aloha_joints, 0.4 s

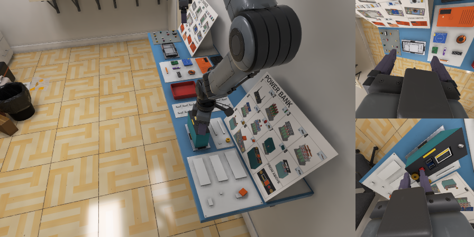R joints -26 64 -57 110 -5 -43 -58, 47 -324 945, 0 0 -100, 67 74 0, 28. L joints -24 29 -12 125 5 -90 -7, 325 329 1114, 20 30 -93, -41 -84 -35, 94. Torso joints 758. Base. Camera -316 -783 1622, 32 60 -73, 88 -48 0
[-0.415, 0.507, -0.205, 2.180, 0.092, -1.570, -0.128, 1.00, -0.449, 1.119, -1.002, 1.919, -0.094, -0.748, -1.008, 0.29, 0.758, 0.000, 0.000, 0.000]

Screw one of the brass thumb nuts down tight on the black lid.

[-0.415, 0.505, -0.204, 2.180, 0.092, -1.570, -0.129, 1.00, -0.358, 1.141, -1.114, 1.919, -0.082, -0.746, -1.514, 0.29, 0.758, 0.000, 0.000, 0.000]
